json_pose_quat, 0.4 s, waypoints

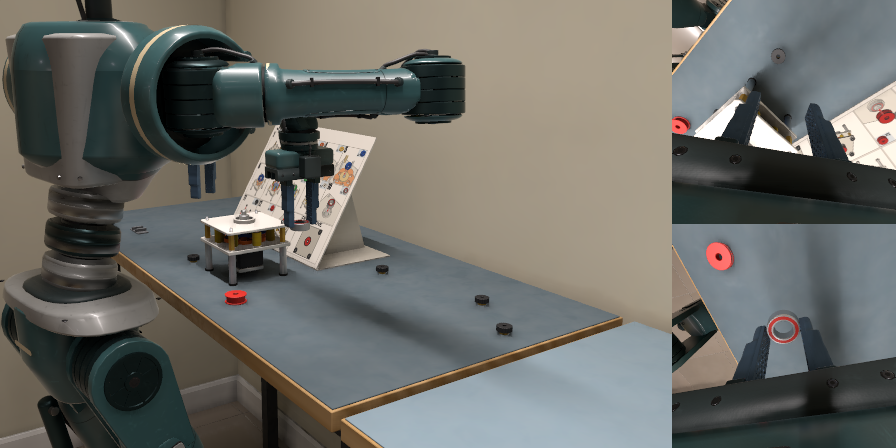R 315 -116 160, 0 -1 -100, 98 -18 0, 34. L 345 234 156, 0 0 -100, 89 45 0, 50. Base. Camera -480 -1050 455, 67 71 -24, 73 -69 0
{"right": {"position": [0.315, -0.116, 0.160], "rotation": [0.001, 0.767, 0.642, -0.003], "gripper": 0.034}, "left": {"position": [0.345, 0.234, 0.156], "rotation": [0.001, -0.523, -0.852, -0.002], "gripper": 0.050}, "base": [0.000, 0.000, 0.000]}

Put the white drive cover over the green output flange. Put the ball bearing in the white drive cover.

{"right": {"position": [0.331, -0.031, 0.164], "rotation": [0.000, 0.767, 0.641, 0.000], "gripper": 0.026}, "left": {"position": [0.341, 0.265, 0.147], "rotation": [0.000, -0.624, -0.781, -0.001], "gripper": 0.048}}
